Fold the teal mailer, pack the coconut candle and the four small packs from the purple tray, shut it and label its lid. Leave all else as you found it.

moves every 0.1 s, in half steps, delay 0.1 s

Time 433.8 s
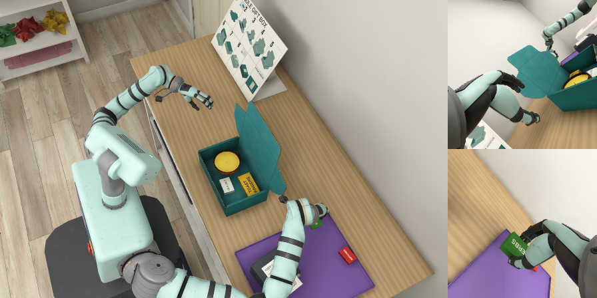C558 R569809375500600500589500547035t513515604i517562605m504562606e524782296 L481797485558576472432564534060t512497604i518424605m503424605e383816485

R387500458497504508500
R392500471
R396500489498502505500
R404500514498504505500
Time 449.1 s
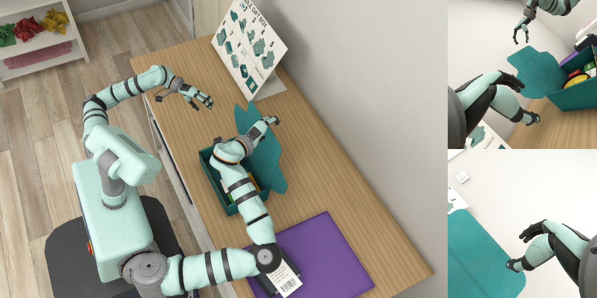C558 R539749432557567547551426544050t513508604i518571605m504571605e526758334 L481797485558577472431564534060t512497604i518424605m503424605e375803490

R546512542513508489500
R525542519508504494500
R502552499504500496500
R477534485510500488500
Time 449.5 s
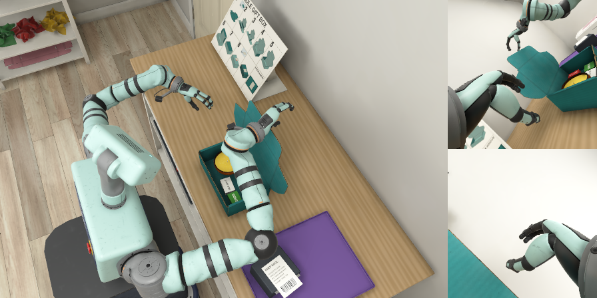C558 R547753440564559549547420536050t513508604i518571605m504571605e526764338 L481797485558577471431564534060t512497604i518424605m503424605e375803490

R461510475515500481500e504530491
R453500474518500478500e504526489
R454500476520500477500e502532495
R456504475519500475500e500536496
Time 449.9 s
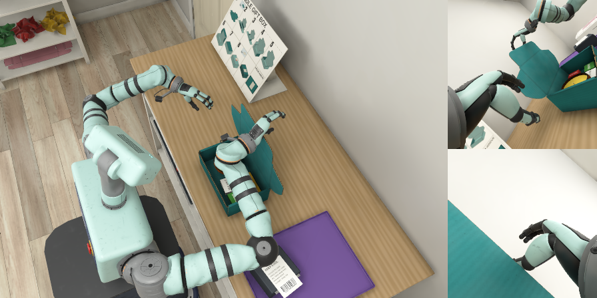C558 R539754435571544554535410527049t513509604i518571605m504571605e526771336 L481797485558576472432564534060t512497604i518424605m503424605e375803490

R456510475519500475500t500498500e500538496
R459518476518500478500t500496500e499540498
R462526479515500481500e497540499
R465534479513500482500t500493500e496542500
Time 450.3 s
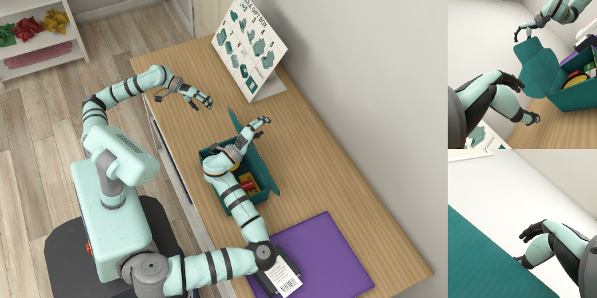C558 R529755430577525559520403515045t513513605i518571605m504571605e526778335 L480797485558576472432564534060t512497604i518424605m503424605e375803490

R465540479513500482500t500491499e494544501
R467550479510500488500t500491499e492546497
R471556479503500496500e491546496
R484558486487500515500t499495499e491538496
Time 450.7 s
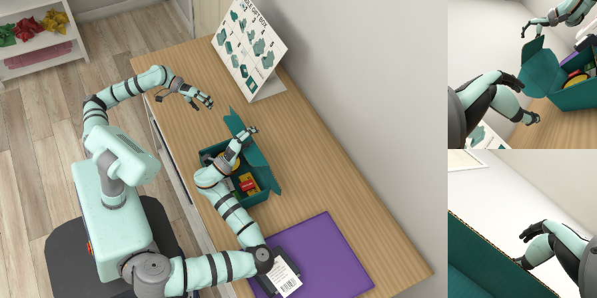C558 R521764426578515560512401509051t514507605i518571605m504571605e525788334 L481797485558577471431564534060t512497604i518424605m503424605e375803490

R501558497474502533500e493530499
R521554510464502545500e494516505
R530546514462500548500t497493500e498504505
R515502495478496527500
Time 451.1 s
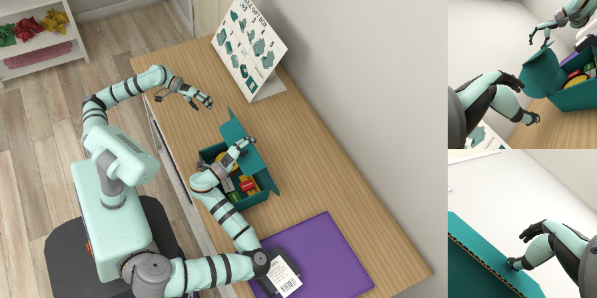C558 R522777426571546554537411528047t514511604i518571605m504571605e524792335 L481797485558576472432564534060t512497604i518424605m503424605e375803490

R495454469500492500500
R497436450508492489500t496492500
R512436438508494489500t496494500e519460439
R533446428e517454413
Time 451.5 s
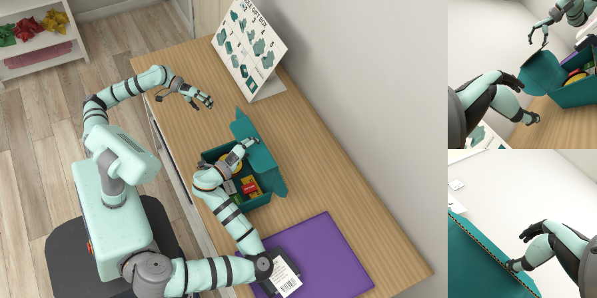C558 R524768420567549556537413532054t514504604i518571605m504571605e527786326 L481797485558576471432564534060t512497604i518424605m503424605e375803490

R554460419502498499500t497496499i500505500m500504500e510454386 L504494498499498498500t500503500i500498500m500498500
R566484418498488501500e494450351 L531474500497490490500i500497500m500497500
R574508420495474503500t500499500i500506500m500506500 L559454502495480480500i500498500
R578526423494464505500t501495500i500508500m500509500 L571446503493476477500t500504500i500495500m500495500
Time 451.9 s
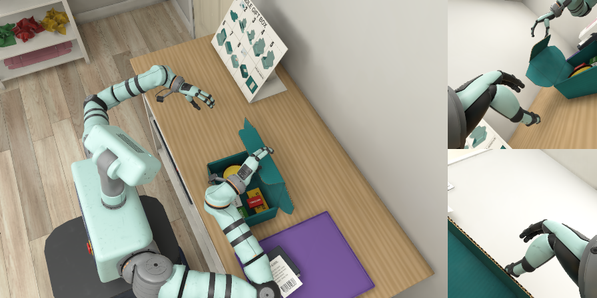C558 R535763403563548561534413534062t511500604i518575605m504574605e525775295 L486794485563573473433568529064t512499604i518422605m503422605e379804491

R577544430492460506500t502498501i500504500m500504500 L572444502494474474500t500503500i500497500m500497500
R563564448494468505500t502492500i500507500m500507500 L571444503494472474500t500506500i500494500m500494500
R544574467496478504500t501495500m500505500 L564446504492476475500e538468521
R523550484t500498500 L538464501496486482500e523474515
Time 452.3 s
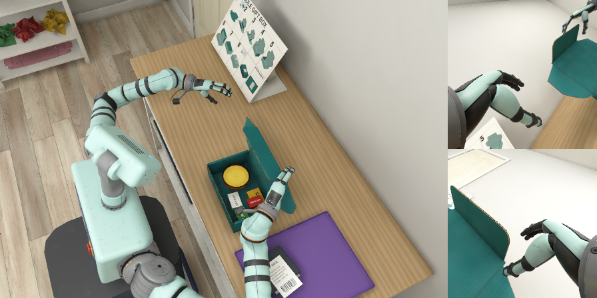C558 R550774390544554572528416546075t512494604i518582606m504581605e515776274 L503782486579559483442581513074t512504604i518417605m503417605e388800495

R506516495500496500500t500501500 Le509492504
L497494499
hold
R497498499
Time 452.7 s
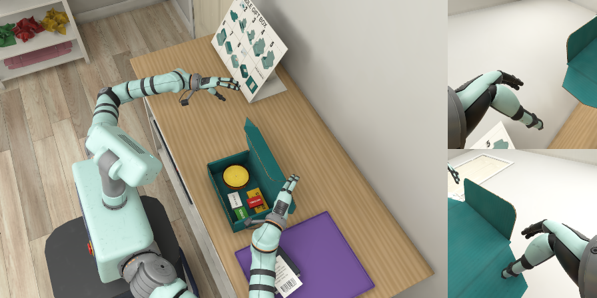C558 R552779389542554573526416547078t513494604i518584606m504585605e514778274 L506779487583554485447584510078t512506604i518415605m503415605e389798496

hold
R500500500
hold
hold
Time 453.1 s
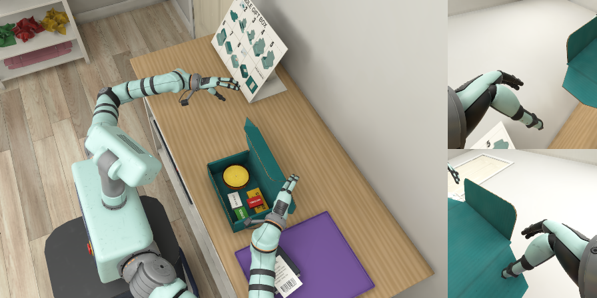C558 R552779390541554573527416547078t513494604i518584606m504585605e514778274 L506779487583554485447584510078t512506604i518415605m503415605e389799496

hold
Le496478506
Le488446513
Le488438513
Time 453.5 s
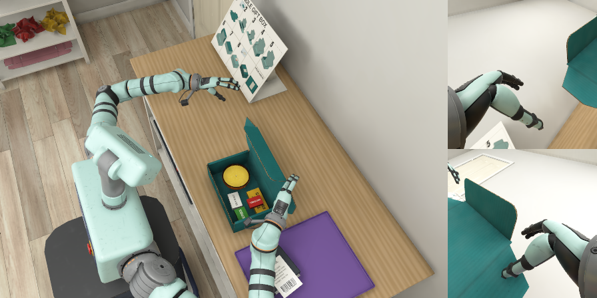C558 R552779390541554573527416547078t513494604i518584606m504585605e514778274 L506779487583554485447584510078t512506604i518415605m503415605e387793497

Le491448509
Le498466505
Le497474504
hold
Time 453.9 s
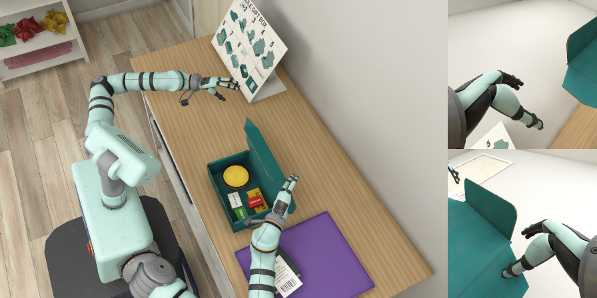C558 R552779390542554573527416547078t513494604i518584606m504585605e514778274 L506779487583554485447584510078t512506604i518415605m503415605e385784498

Le501486502
hold
hold
hold
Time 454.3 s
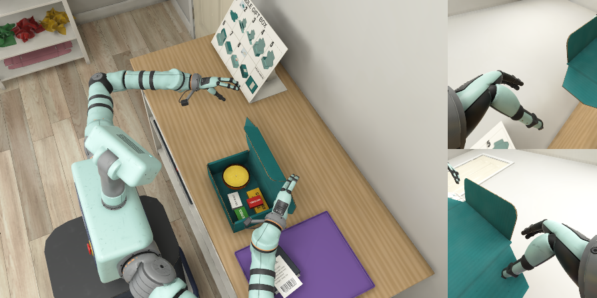C558 R552779390541554573527416547078t513494604i518584606m504585605e514778274 L506779487583554486447584510078t512506604i518415605m503415605e385782498

B499497500
B496487500
B491473500
B488465500
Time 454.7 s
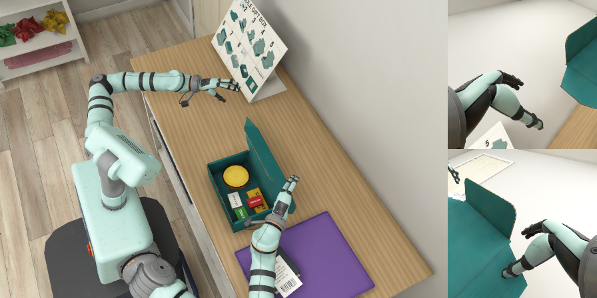C558 R552779386542555572527416548078t513494604i518584606m504585605e515778267 L507780483583554485447584509078t512506604i518415605m503415605e386781492

B489468500
B494479500
hold
R497500526
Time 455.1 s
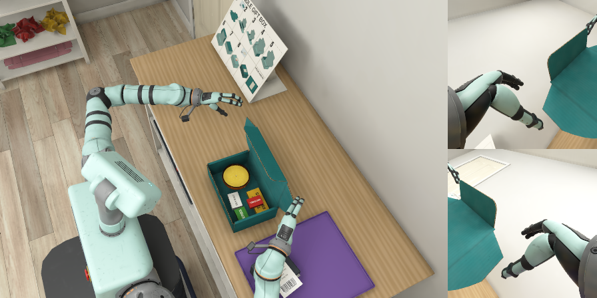C558 R554779371541554574527416547078t513494604i518584606m504585605e516778258 L508778468583555486446584511078t512506604i518415605m503415605e387782482

hold
hold
hold
hold
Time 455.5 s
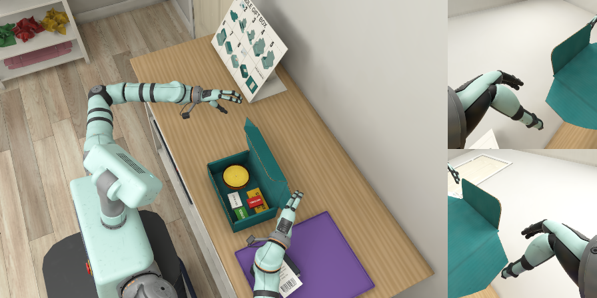C558 R553779374542554573526416547078t513494604i518584606m504585605e516778258 L508779471583554485447584510078t512506604i518415605m503415605e387782483

hold
hold
hold
hold
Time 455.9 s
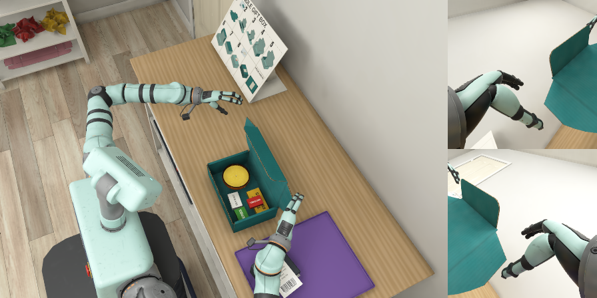C558 R554779374541554573527416548078t513494604i518584606m504585605e516778258 L508779471583554485447584510078t512506604i518415605m503415605e387782483

hold
Le504510500
Le506518499
Le508524498
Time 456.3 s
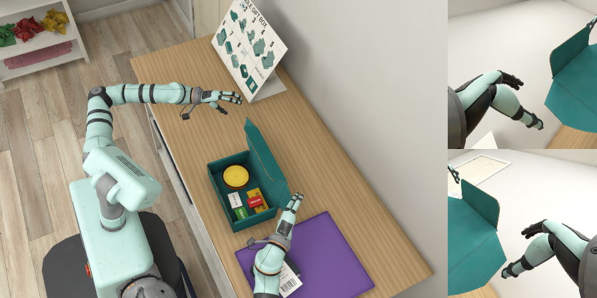C558 R554779374541554573527416547078t513494604i518584606m504585605e516778258 L508779471583554486447584510078t512506604i518415605m503415605e387783482

Le505528497
Le509536496
Le514552493
L498496496e522574487
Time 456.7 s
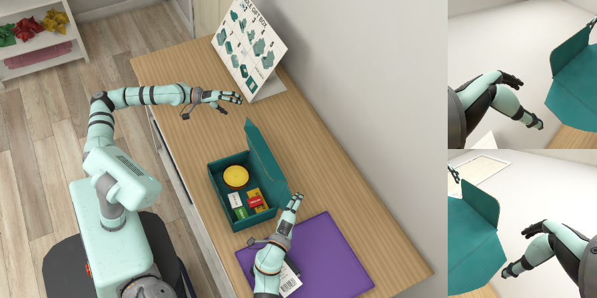C558 R554779374541554573527416547078t513494604i518584606m504585605e516778258 L508779471583554485447584510078t512506604i518415605m503415605e389791481

Le530580480
hold
L497498499
hold
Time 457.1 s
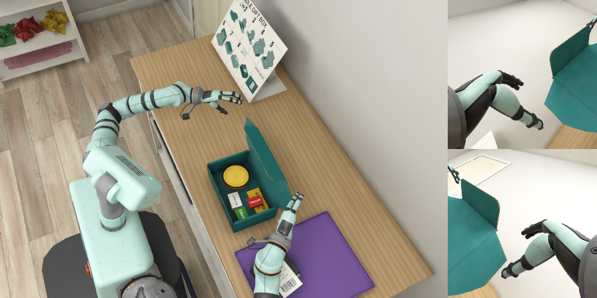C558 R554779374541554573527416547078t513494604i518584606m504585605e516778258 L508779471583554486447584510078t512506604i518415605m503415605e392802479

hold
R504498500 L506498499500502500500
R530502507502496499500 L545502500500508500500
R557506516502492499500 L585508500499516498500
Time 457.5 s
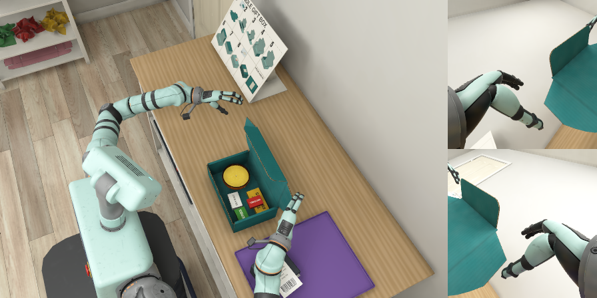C558 R556779375541554574526416547078t513494604i518584606m504585605e517780260 L512779471582554483447584511078t512506604i518415605m503415605e397803479

R561510537502490499500 L606510498499522498500
R545508549502492499500 L601508492501522497500
R508502538 L551502477501512497500
R470494520502504499500 L498496465500500500500
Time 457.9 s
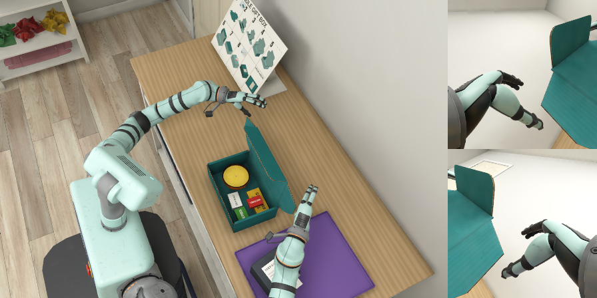C558 R566782384536553576523415548078t513494604i518584606m504585605e522783269 L531782468580553471450585518078t512506604i518415605m503415605e420809474

R451488500502516499500 L469492469500482500500
R454490489500528500500e502496499 L462494477500470500500e439474522
R462494490500538500500 L464496473502468499500t501500500e462514499
R466498495500544500500 L472496471502462499500
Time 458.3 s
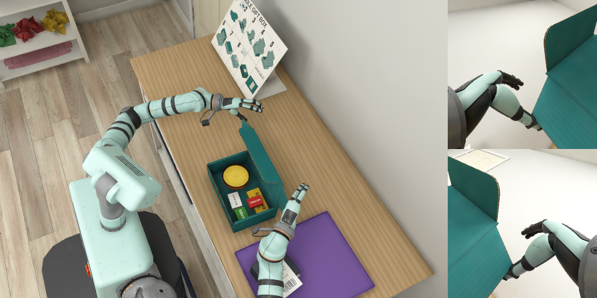C558 R557781382551553568531415542080t508492603i518584606m504585605e522784269 L524782463583554487447584510079t508507604i518415605m503415605e409808477

R466498499500546500500t505503502 L479494475499454498500t505499501
R460498505500542500500t508503502 L478496473497454499500t508497502
R452500515500534500500t510504502e512552581 L478498460497462499500t509497502
R452496529500520500500t511503502e509540580 L487494451499478498500t509498501
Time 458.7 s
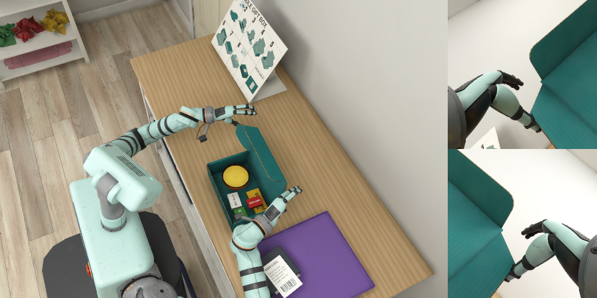C558 R550781382568553550542415532078t508494604i518584606m504585605e524793281 L519781457584553512447585493078t510506604i518415605m503415605e417827461

R462488539500504500500t510502501e508520565 L500488451499494498500t508499501
R473488545501486502500e508494534 L514488453498514501500
R479490548503468501500e508472503 L521490452499534503500
R484492535502468499500 L517492462500534500500
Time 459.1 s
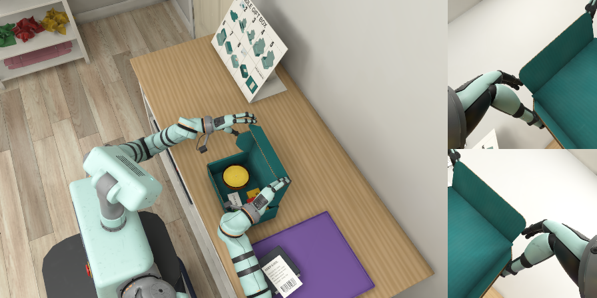C558 R543779392563553557539415536078t516494605i518584606m504585605e526792289 L521779446585553504447585498078t515506605i518415605m503415605e422827460

R491494513500482500500 L504494482t502499500
R496496502t502502501 Lt501498500
Rt501502501
Rt500502501 Lt501498500
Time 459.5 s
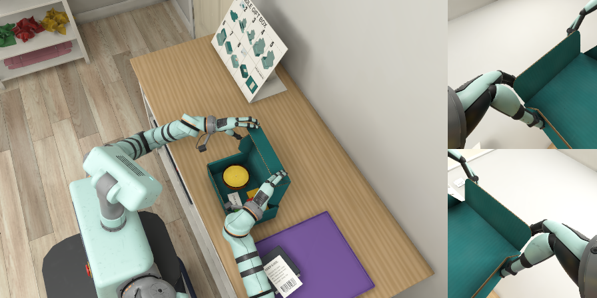C558 R542779394558553561536415539078t515494605i518584606m504585605e526790287 L522779444585553498447585502078t515506604i518415605m503415605e421825462

R505500506493498504500 L509502500502504508500t500498500
R517508516479494508500t500502500 L524510504506508521500
R527516522470490513500t500502500 L534514505511508530500
R530516523468490516500t500501500 L536516504513508534500t500499501
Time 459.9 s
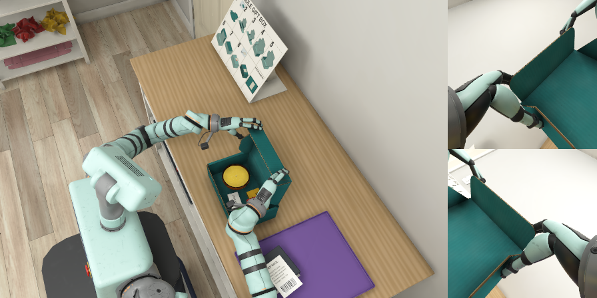C558 R546782397553564556539424551078t514494604i518585606m504585605e528783289 L526782444577564497436577508078t514506604i518415605m503415605e424817468

R530516523468490516500t500502500 L536514504513510534500
R527514522468490516500t501502500 L534514505513510534500
R520508517475492513500t503501500 L524510504509508527500
Rt502500499 L510504502
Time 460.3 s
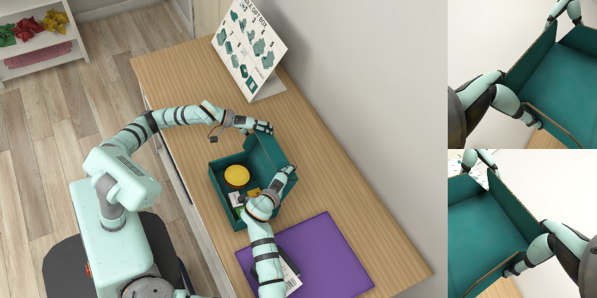C558 R551785401541581543542442569078t512495604i517588605m504585605e530772293 L533785446559581499421558520079t512506605i517413605m503415605e431803474

Rt501497499i501495501m500499500
Rt500501501i501492502m500497500 Li501499500
Rt501501501i501494502 Lt501495501i500501500m500502500
R498502501t502501501m500499500 Lt501490502i500505501m500504500
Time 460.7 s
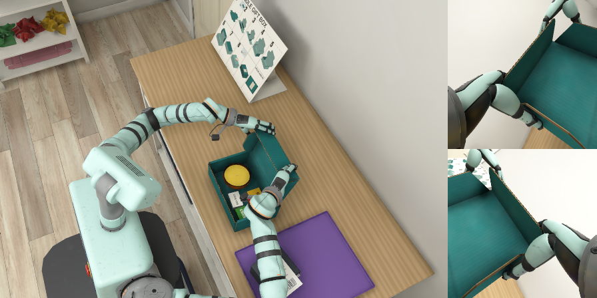C558 R552785402540581542542443570079t511493604i517587605m504583605e530771293 L533786446558581499420557520080t512506605i518411604m503415605e432802474

Ri501496501 Lt501488502i500508502
R502500504499500503500t502500500i501498500 L505496497499500503500t501495501i500504501m500502500
R512494510497498508500t500501500i500499500 L517490498496500506500t500503499i500499500m500499500
R520496513496496518500t500499500i500501500m500501500e501474511 L522494500489504514500t501506499i500497499m500497500
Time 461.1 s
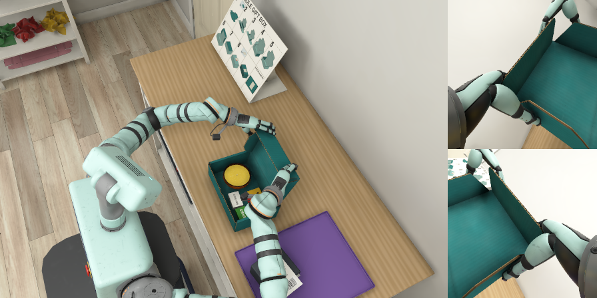C558 R553785403538583542544445571081t511491603i517586605m504583605e530770294 L535785446556583498419555519074t511502605i517413605m503418605e434801474

R516506510492494533500i500503500m500502500 L521504501480506528500t501505499i500496498m500496500
R504510500492492538500t501502501i500501500m500501500 L506510499478506531500t502499500i500501501m500501500
R489508492496494531500t501503501i500498500 L487510496481506525500i500504502
R479506486499496516500t503501500i501499500 L474506493488504513500t502495501i500505502
